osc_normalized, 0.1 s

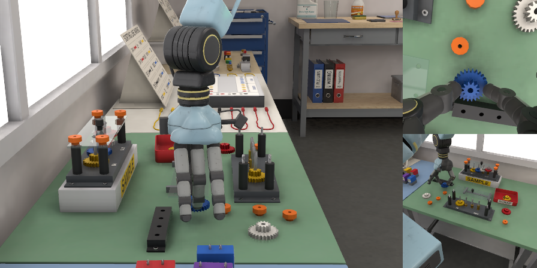R 613 337 56, -1 2 -100, -43 90 2, 31, tips 0 -24 176, 30 101 174, 0 30 178, -30 107 171. Base. Camera 284 1317 462, 29 -92 -27, -95 -30 -1

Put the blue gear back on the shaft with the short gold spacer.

[-0.011, -0.092, 0.098, 0.002, 0.005, -0.201, 0.79, 0.000, 0.000, 0.000, 0.000, 0.000, 0.000, 0.000, 0.000, 0.000, 0.000, -0.008, 0.006, 0.000, 0.000, 0.000]
